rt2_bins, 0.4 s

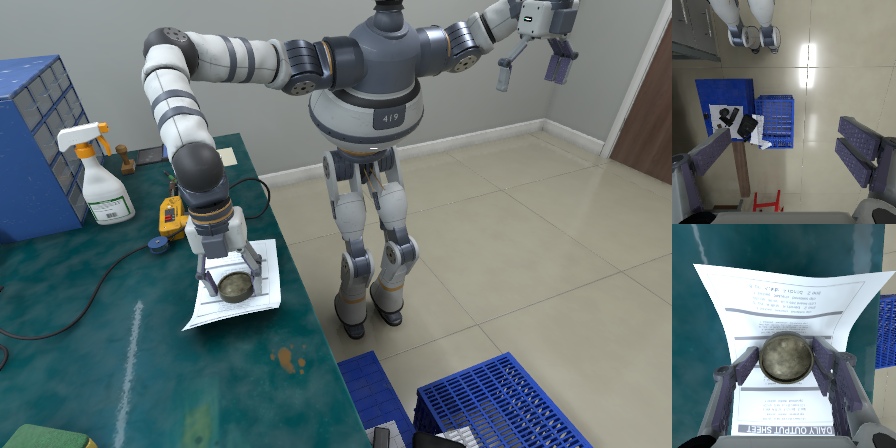R 407 -468 16, 2 1 -100, 20 98 2, 69. L 342 168 259, 0 0 -100, 0 100 0, 120. Camera 909 -444 480, -76 26 -59, 35 94 -4

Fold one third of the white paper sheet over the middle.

0 124 95 128 127 128 105 130 128 128 128 128 128 128 0
